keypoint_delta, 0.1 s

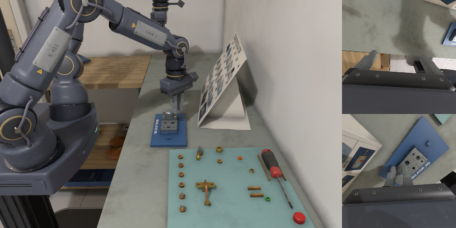R 7 421 824, 0 100 0, -75 1 -66, 16. L -48 249 1178, 0 100 0, -2 0 -100, 110. Base. Camera 1350, -2 47 88, 100 4 0

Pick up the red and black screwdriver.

R524491461511497502507500508 L500500500 B500500500
